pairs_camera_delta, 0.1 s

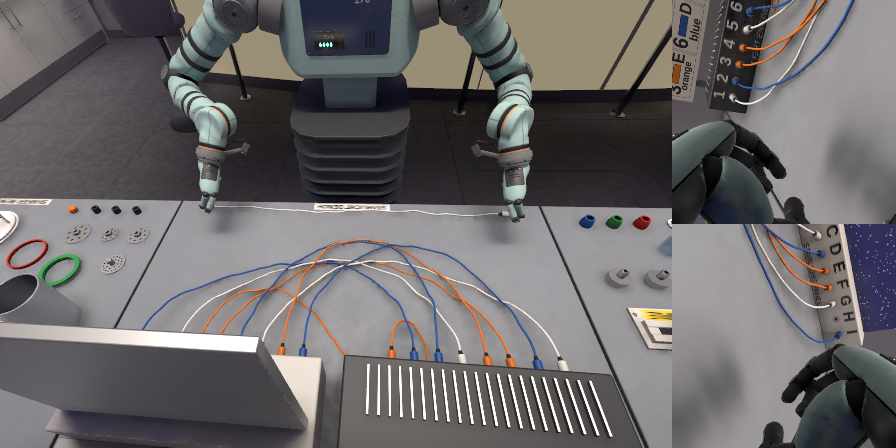R -318 -46 823, -37 63 69, 11 76 -64, 11, tips 14 23 91, 15 56 91, 6 37 62. L 408 -23 747, 47 64 61, 27 -76 60, 11, tips 14 -23 90, 15 -56 91, 5 -37 63. Base. Camera 634, -6 -65 -75

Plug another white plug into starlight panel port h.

R: position x=-19 y=-10 z=+28 rotation rx=-0.3 ry=+3.3 rz=+4.0 grip=-1 thumb thumb_x=+0 thumb_y=+0 thumb_z=+0 index index_x=-1 index_y=+0 index_z=+0 middle middle_x=+0 middle_y=+0 middle_z=+0 | L: position x=+7 y=-9 z=+25 rotation rx=-1.1 ry=-3.4 rz=-3.9 grip=-1 thumb thumb_x=+0 thumb_y=+0 thumb_z=+0 index index_x=+0 index_y=+0 index_z=+0 middle middle_x=+0 middle_y=+0 middle_z=+0 | base forward=+0 left=+0 turn_left=+0.0
